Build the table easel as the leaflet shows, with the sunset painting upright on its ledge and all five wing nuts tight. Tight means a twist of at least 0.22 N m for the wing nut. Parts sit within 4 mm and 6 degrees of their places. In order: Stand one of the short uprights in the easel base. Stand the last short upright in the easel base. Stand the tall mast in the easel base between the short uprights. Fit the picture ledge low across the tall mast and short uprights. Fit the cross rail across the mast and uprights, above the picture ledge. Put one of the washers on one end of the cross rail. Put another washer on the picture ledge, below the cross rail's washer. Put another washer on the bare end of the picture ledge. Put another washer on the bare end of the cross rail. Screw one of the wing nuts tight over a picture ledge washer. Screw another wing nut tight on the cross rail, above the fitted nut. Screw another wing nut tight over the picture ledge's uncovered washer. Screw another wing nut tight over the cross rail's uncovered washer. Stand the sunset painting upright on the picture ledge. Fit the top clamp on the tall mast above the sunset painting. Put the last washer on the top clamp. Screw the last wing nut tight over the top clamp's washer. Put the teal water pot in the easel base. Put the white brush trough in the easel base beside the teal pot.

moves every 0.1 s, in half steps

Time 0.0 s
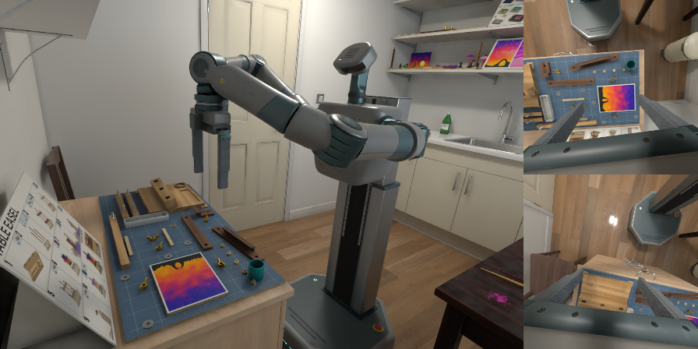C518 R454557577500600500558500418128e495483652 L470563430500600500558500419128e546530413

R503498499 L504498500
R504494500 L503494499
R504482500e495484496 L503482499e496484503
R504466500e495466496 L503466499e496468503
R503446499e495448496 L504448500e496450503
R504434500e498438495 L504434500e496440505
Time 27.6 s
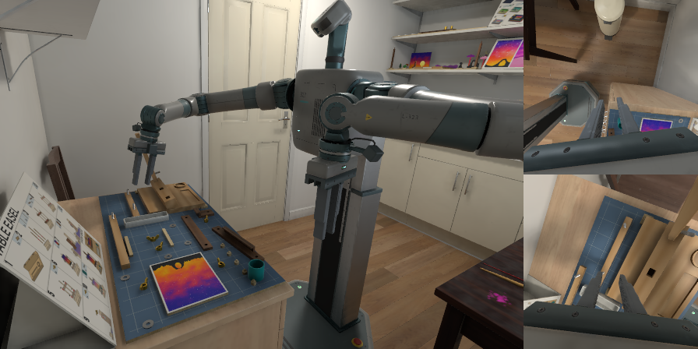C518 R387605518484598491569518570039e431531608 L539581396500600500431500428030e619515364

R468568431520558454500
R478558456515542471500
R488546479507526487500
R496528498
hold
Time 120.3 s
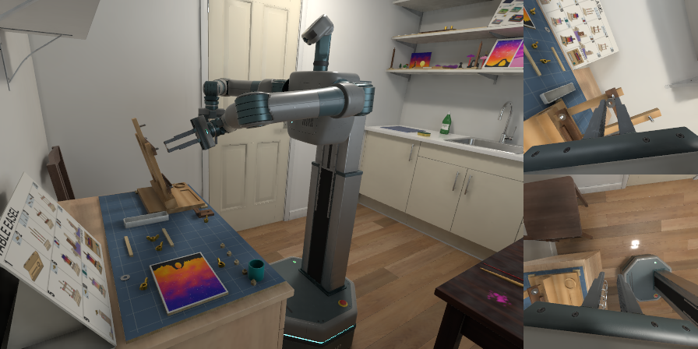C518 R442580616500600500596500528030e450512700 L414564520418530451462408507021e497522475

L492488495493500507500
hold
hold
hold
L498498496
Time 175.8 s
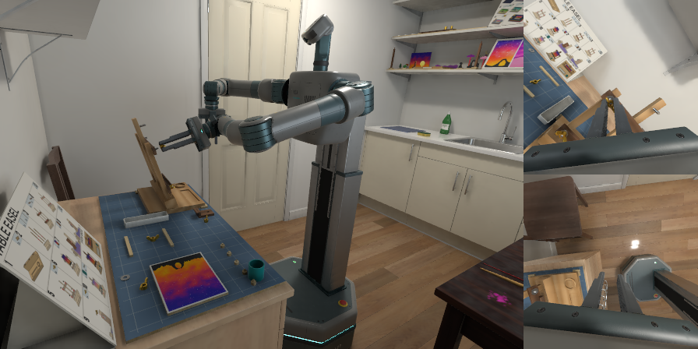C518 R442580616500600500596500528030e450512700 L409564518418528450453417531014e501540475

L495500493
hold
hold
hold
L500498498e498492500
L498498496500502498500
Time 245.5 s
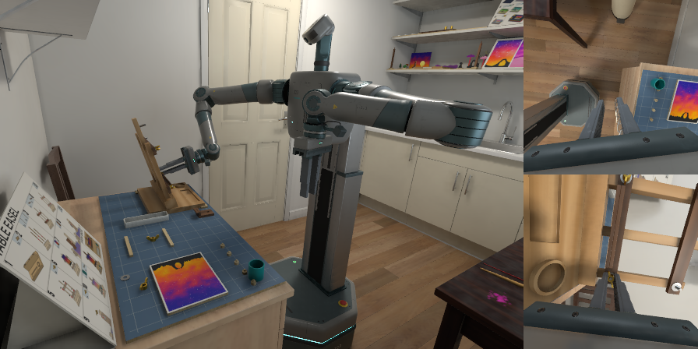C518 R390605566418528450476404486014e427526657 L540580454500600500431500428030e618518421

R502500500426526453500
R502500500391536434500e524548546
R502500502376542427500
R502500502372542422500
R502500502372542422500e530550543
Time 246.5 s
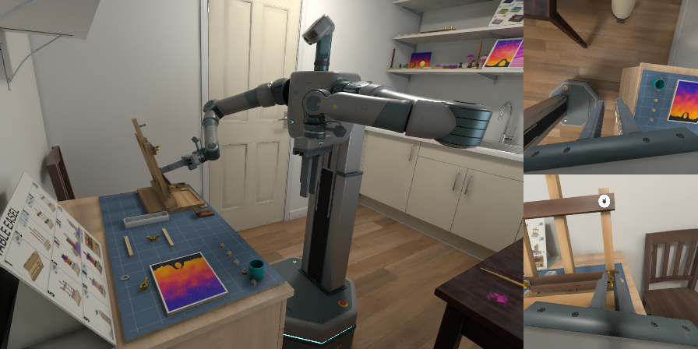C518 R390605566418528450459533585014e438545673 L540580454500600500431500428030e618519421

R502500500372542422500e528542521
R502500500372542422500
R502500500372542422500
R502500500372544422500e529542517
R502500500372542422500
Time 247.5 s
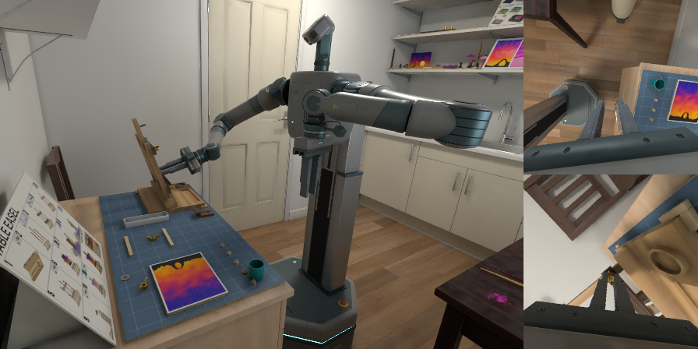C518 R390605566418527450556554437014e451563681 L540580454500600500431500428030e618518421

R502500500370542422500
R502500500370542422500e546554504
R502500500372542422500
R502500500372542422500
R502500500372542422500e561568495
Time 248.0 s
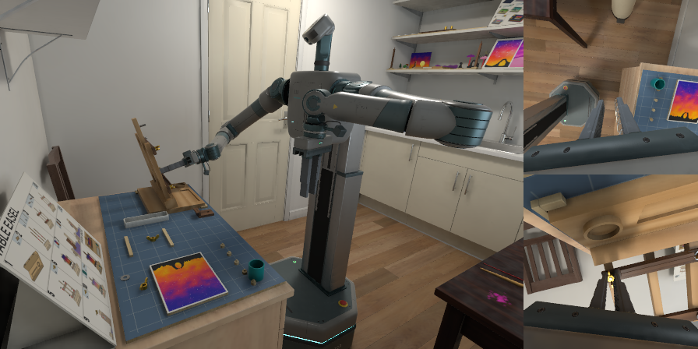C518 R390605566418527450534454418014e461574682 L540580454500600500431500428030e618518421

R502500500372542422500
R502500500376542425500e568574484
R502500502409530444500
R502500502447518467500
hold
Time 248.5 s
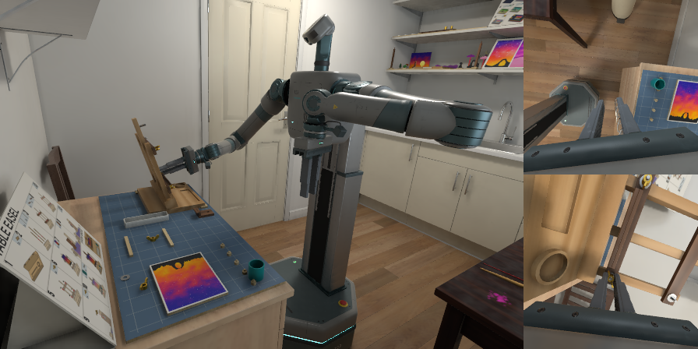C518 R390605566418528450485405472014e473587680 L540580454500600500431500428030e618519421

hold
hold
hold
R502500502502500500532
hold
hold
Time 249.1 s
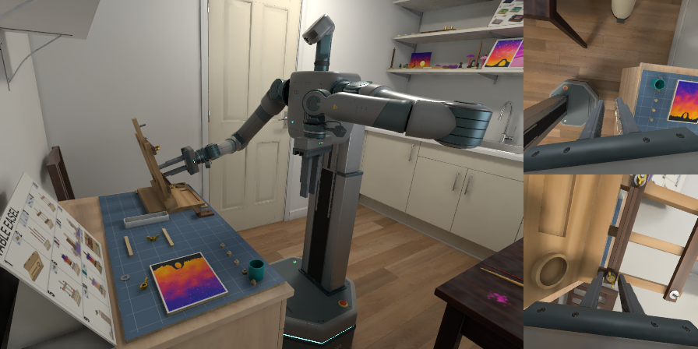C518 R390605566418528450483405475046e473587680 L540580454500600500431500428030e618519421

hold
R502496502517494512500
R508494505553482533500
R513492509589470554500e446438523
R521492512612462568500e435422526
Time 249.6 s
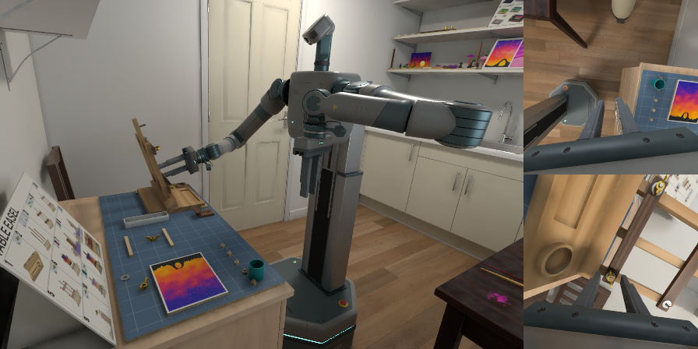C518 R391605566418528450499412453046e470583682 L540580454500600500431500428030e618519421

R521492516620458573500e436418524
R519494514622458573500e444426517
R513494511622458573500e449434507
R507496507624460573500e452442500
R504498504624460573500e452446494
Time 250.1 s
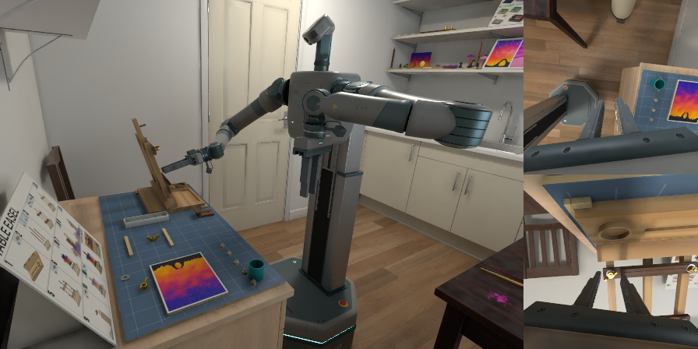C518 R394604569418527450549489413046e458568685 L540580454500600500431500428030e618519421

R502498502624458573500
R498498498622458573500
R492500495622458573500e460458480
R485504491622458573500e458460472
R477508486624458573500e457462468
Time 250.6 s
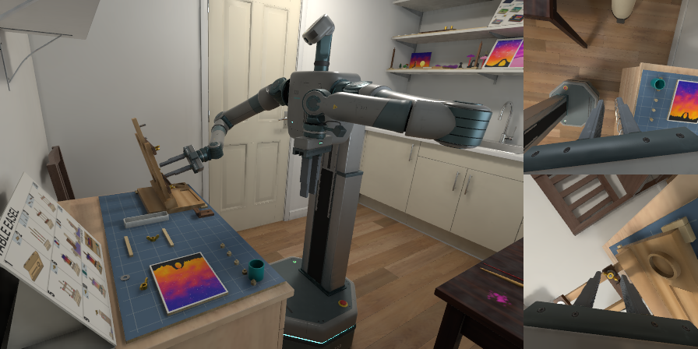C518 R393604568418528450550578461046e450559682 L540580454500600500431500428030e618519421

R477508488607464564500e463468469
R485504491568478542500
R494500497532490521500
hold
hold
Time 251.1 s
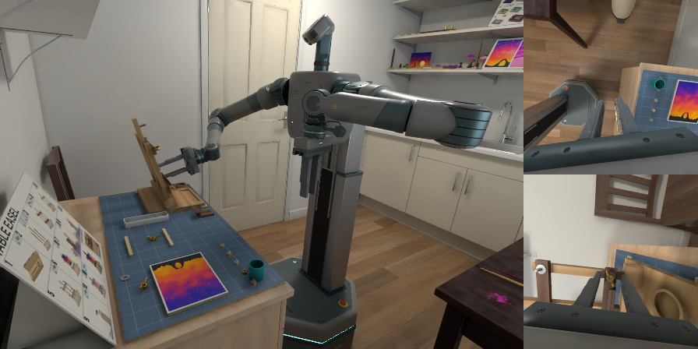C518 R390605566418527450526596510046e445555679 L540580454500600500431500428030e618519421

hold
R500498502500500500460
R500498502500500500460
R500498502500500500462
hold
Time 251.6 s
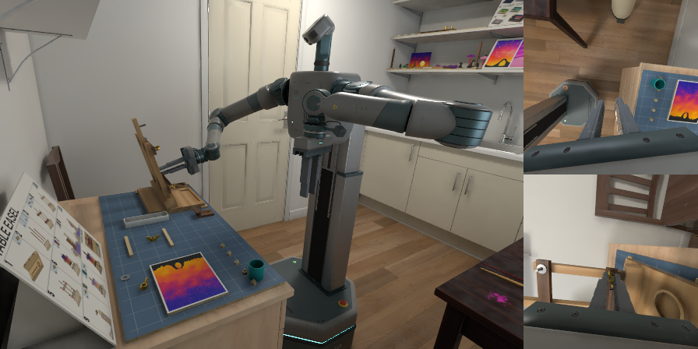C518 R390605566418527450526596511014e445555679 L540580454500600500431500428030e618519421

R502500502496502496500
R502500502466512479500
R502500500428524455500
R502500500397534436500e527536510
R502500502382538429500
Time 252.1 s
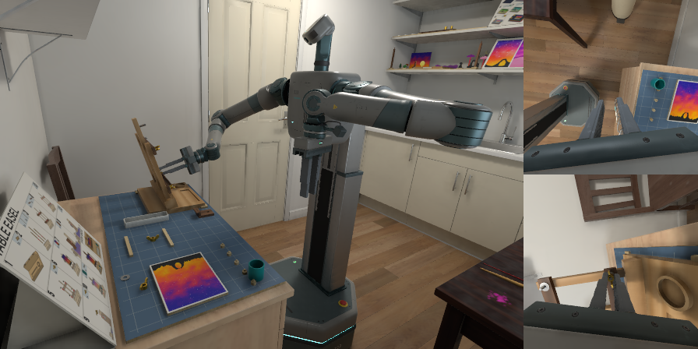C518 R390605566418528450542588479014e448558680 L540580454500600500431500428030e618519421

R502500502378540427500
R502500502378542425500e537548509
R502500500378542425500
R502500500376542425500e540550504
R502500500376542425500
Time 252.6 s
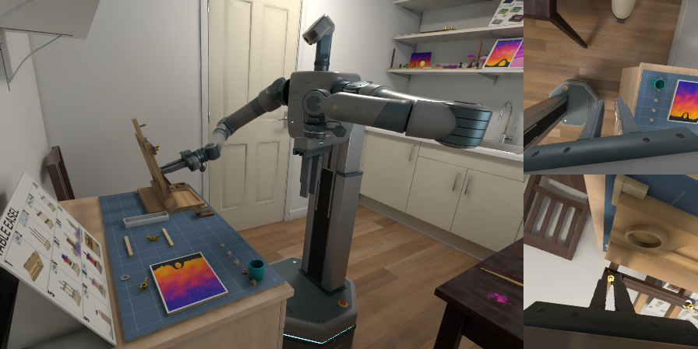C518 R389605566418528451554511416014e456568682 L540580454500600500431500428030e618519421

R502500500376540425500
R502500500378540425500e556564497
R502500500378540427500e561568493
R502500500378542427500
R502500500376542425500e574580479
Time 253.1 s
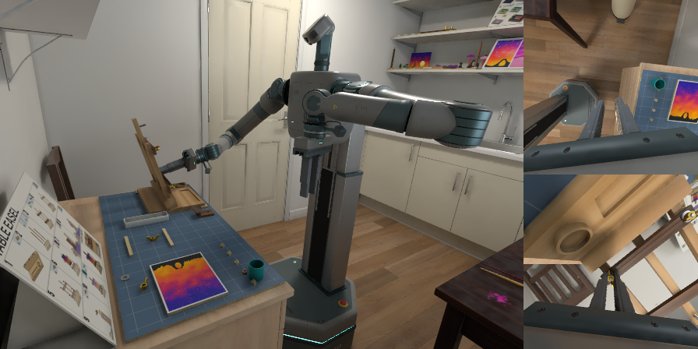C518 R389605566418528450511422438014e467581681 L540580454500600500431500428030e618518421

R502500500376542425500
R502500500380540427500e584582463
R502500500412530448500
R502500500449518469500
hold
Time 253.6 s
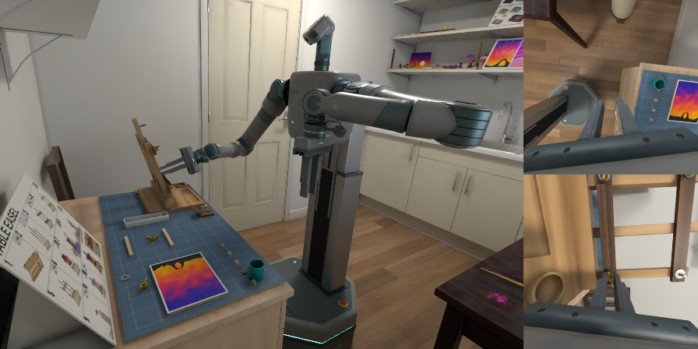C518 R389605566418528450465406506014e481595676 L540580454500600500431500428030e618518421

hold
hold
R502500500498500500514
R502500500498500500511
hold
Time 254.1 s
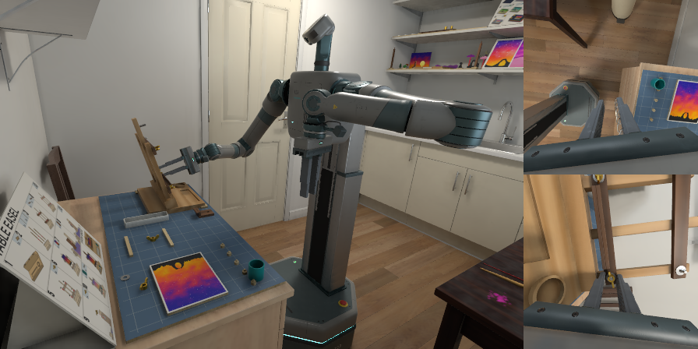C518 R390605566418528450464407508025e482596676 L540580454500600500431500428030e618519421

hold
R502496504
R513492511e514506503
R526488518e529512509
R534490521512498499500e523506512
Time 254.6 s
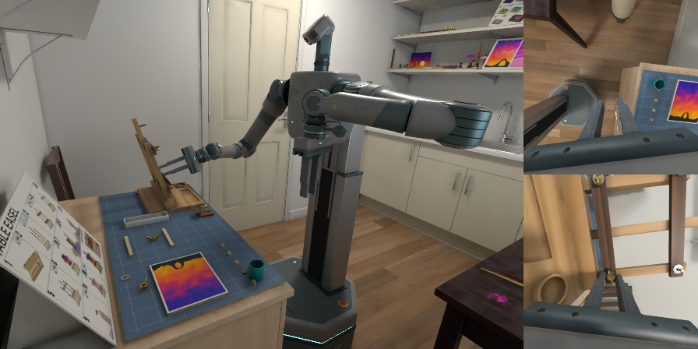C518 R392604567418528450463407509025e484596676 L540580454500600500431500428030e618519421

R534494521526494496500e499488516
R532500519551484495500e446452525
R535506517571474490500
R536512521584464485500
R540514524590458482500
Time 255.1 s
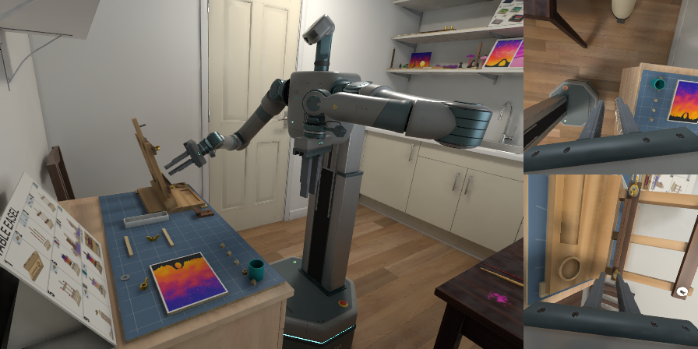C518 R399605571427551455461414466025e474587681 L540580454500600500431500428030e618519421

R544516528588452480500
R548514528586446478500
R549512531581440475500
R552510529577436473500
R554508529571430470500
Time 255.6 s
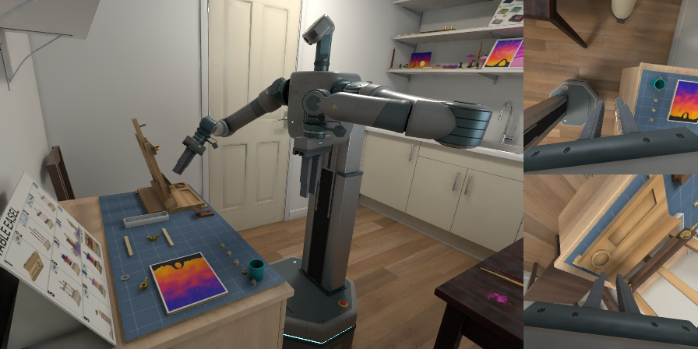C518 R408608576452583471476456414025e454568679 L540580454500600500431500428030e618519421

R556508529565426468500
R555506531559422465500
R557506531553420465500
R557504531547416464500
R560504529541414464500
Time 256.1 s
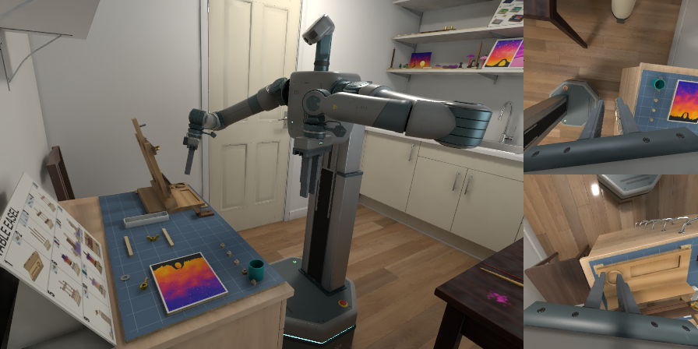C518 R419610582484598490524494403025e443558672 L540580454500600500431500428030e618519421

R556502527531418469500
R550500525522424476500
R540500522513442485500
R529500517507460493500
R517500512502478498500
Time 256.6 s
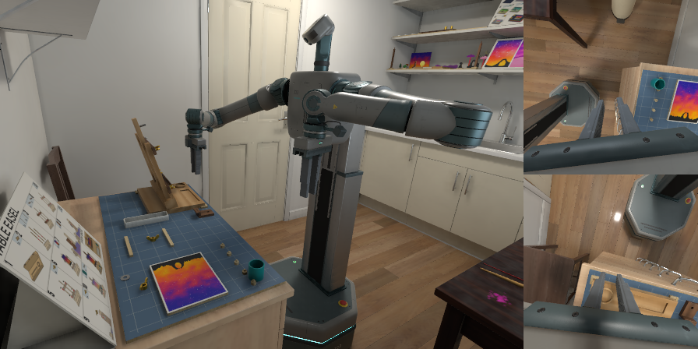C518 R428611586500600500563500422025e440555669 L540580454500600500431500428030e618519421

R509500507
hold
hold
hold
hold
B503505506
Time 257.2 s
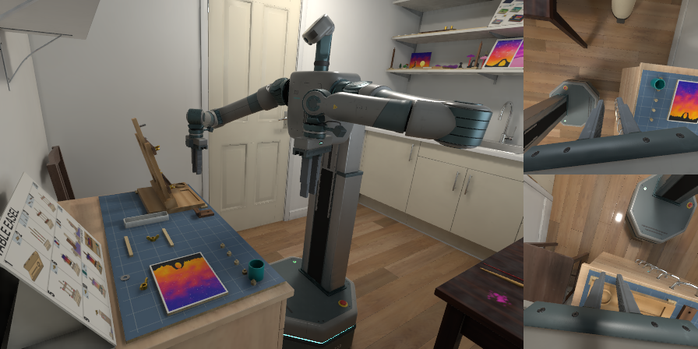C518 R429611586500600500565500424025e440555670 L540580454500600500431500428030e618519421

B509514517
B515526531
B521537543
B526546554
B530553562
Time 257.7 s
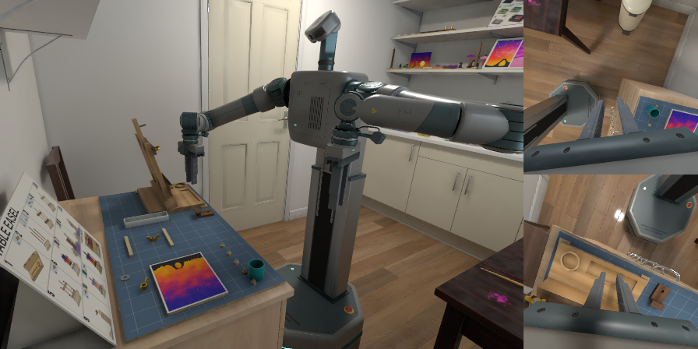C518 R431611546500600500575500434025e432555636 L559580431500600500442500419030e638519411

L504498501500500500500 B531557567
R503496503500500500500 B532559569
R503496503 B532558569
B530555566
B527550559
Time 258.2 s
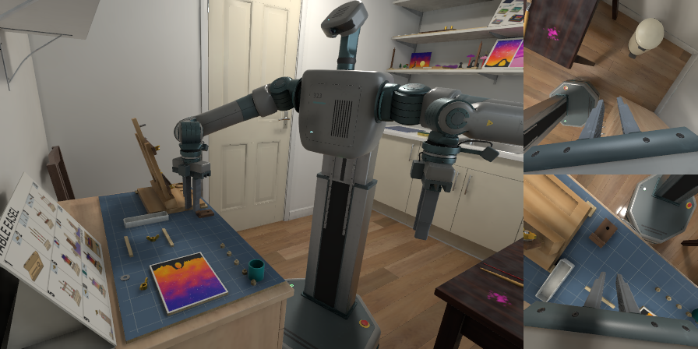C518 R448611479500600500589500454025e427555568 L600581398500600500463500407030e681519398

B524542550
B519532539
B512521526
B505510512
hold
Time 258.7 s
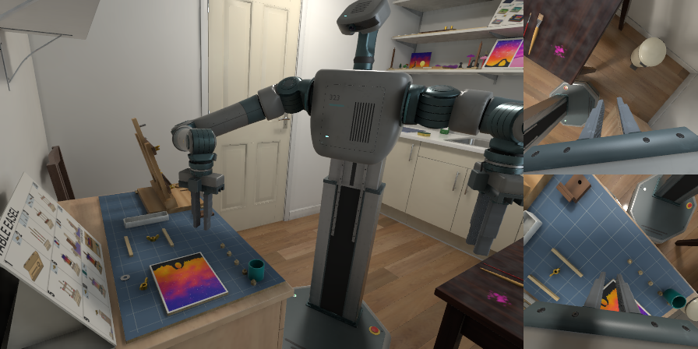C518 R460611453500600500593500463025e431555533 L620580388500600500472500404030e704519395

hold
hold
hold
hold
hold
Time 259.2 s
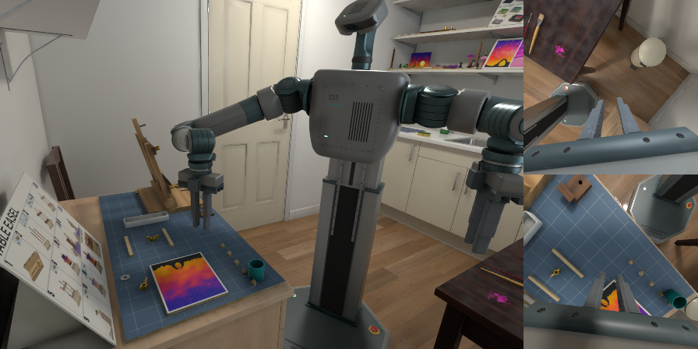C518 R460611453500600500593500463025e431555533 L620580388500600500472500404030e704519395

hold
hold
hold
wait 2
E494500
E475500
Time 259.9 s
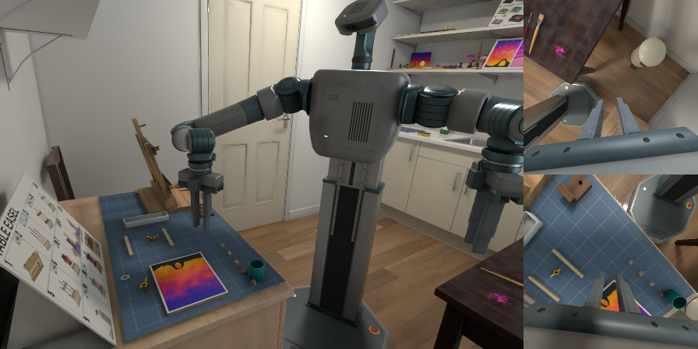C518 R460611454500600500593500463025e431555533 L619580388500600500472500404030e704519395

E452500
E441500
E452500
hold
hold
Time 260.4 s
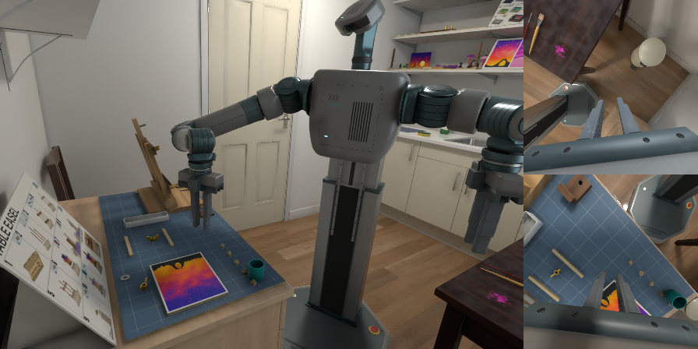C518 R460611454500600500593500463025e431555533 L619580388500600500472500404030e704519395

hold
hold
hold
hold
R489498483
R475500462
